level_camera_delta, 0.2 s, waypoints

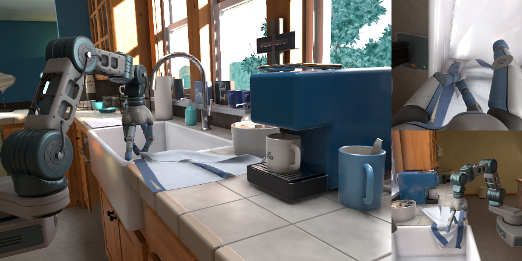R -210 254 1112, 0 100 0, 98 0 -18, 0, tips 0 -7 159, 107 0 151, 0 12 159, -107 0 151. Camera 285, -1 17 99, 100 5 0

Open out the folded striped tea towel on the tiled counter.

R494501505t500507496i500500500m500490495r500500500
